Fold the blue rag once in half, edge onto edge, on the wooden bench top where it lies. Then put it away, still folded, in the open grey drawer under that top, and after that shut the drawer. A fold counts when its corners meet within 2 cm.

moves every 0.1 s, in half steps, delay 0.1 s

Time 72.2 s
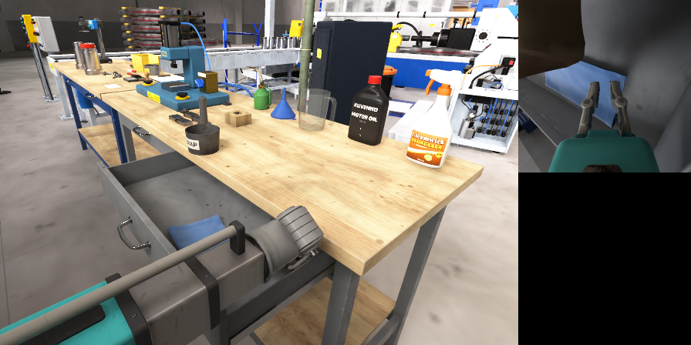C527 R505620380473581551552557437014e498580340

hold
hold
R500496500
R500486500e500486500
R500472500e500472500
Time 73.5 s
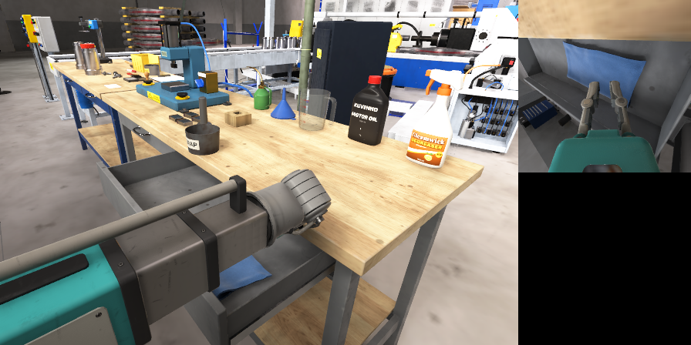C527 R505600380472580553551559438014e499562339

R499448502e500456500
R500450500e499456502
R500458500e498456504
R500470500e498468504
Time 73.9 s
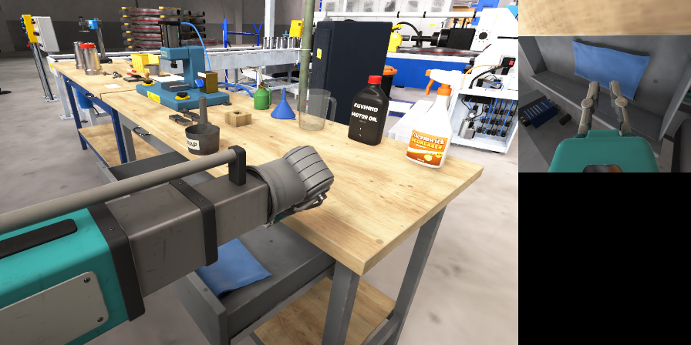C527 R505590380472581552551559437014e499552340

hold
hold
R495502504500500500486
R477506522495500497500
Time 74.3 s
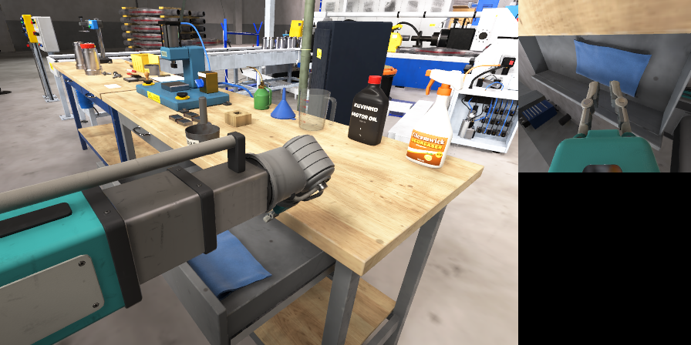C527 R504588381472581551552558437014e498548340

R454512544489500494500
R431516567485498490500
R414518581481498488500
R410518586481500490500
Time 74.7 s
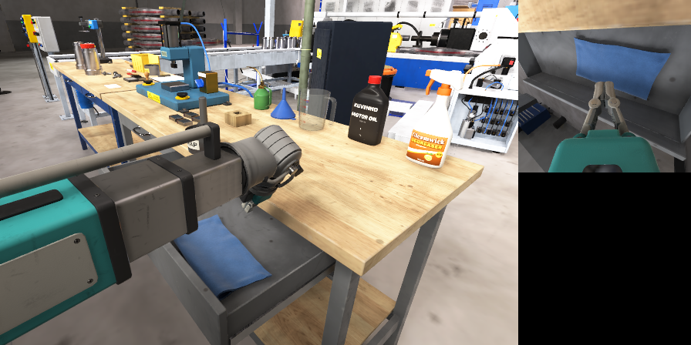C527 R493590392477587544555549432000e489548350

R410516586479500489500
R410514584481498490500
R410514584481498490500
R410512584481498490500
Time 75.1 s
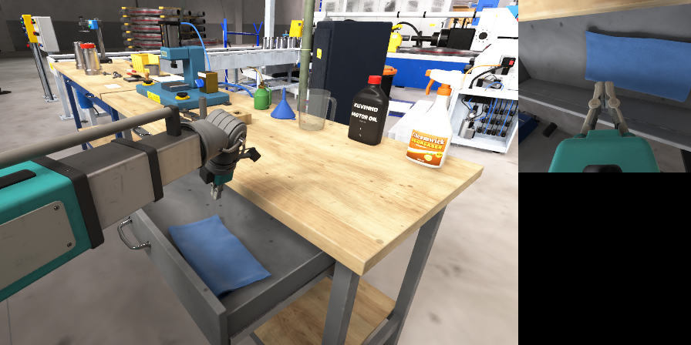C527 R474594410484594530559533426000e470548372

R410510584481498490500
R414508581481498490500
R413508583481498490500
R412506585479498489500
